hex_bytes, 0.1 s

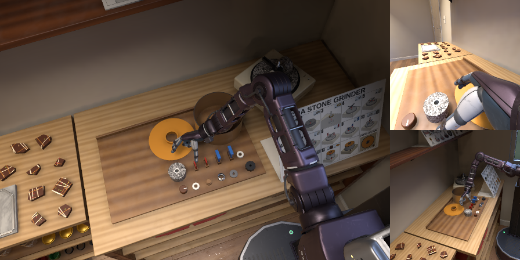R -113 1057 460, -29 76 -58, -89 0 45, 81, tips 13 -9 104, 20 87 105, 5 88 106, -9 34 55, -18 33 50. Base. Camera 1156, -6 88 47, 100 7 0

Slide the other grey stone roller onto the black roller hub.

7E8803818800800800000800800800800800800800800800800800800800800800800800800
